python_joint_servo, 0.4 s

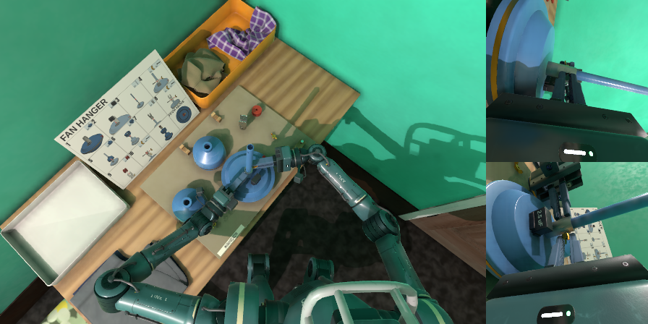R joints 60 -2 -61 50 -49 58 12, 502 201 116, -21 97 -11, 10 13 99, 12. L joints 53 84 -91 123 83 30 75, 454 237 116, 80 -59 1, 1 2 100, 9. Torso joints 294. Base. Camera 210 221 1059, 30 2 -95, 8 -100 0
right.servo_j([1.040, -0.039, -1.070, 0.874, -0.860, 1.020, 0.203])
right.gripper.move(0.012)
left.servo_j([0.925, 1.458, -1.587, 2.140, 1.446, 0.528, 1.308])
left.gripper.move(0.009)
torso.move(0.294)
base.move(0.000, 0.000, 0.000)

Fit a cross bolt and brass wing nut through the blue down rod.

right.servo_j([1.038, -0.038, -1.072, 0.879, -0.860, 1.019, 0.206])
right.gripper.move(0.000)
left.servo_j([0.886, 1.458, -1.542, 2.143, 1.456, 0.518, 0.442])
left.gripper.move(0.000)
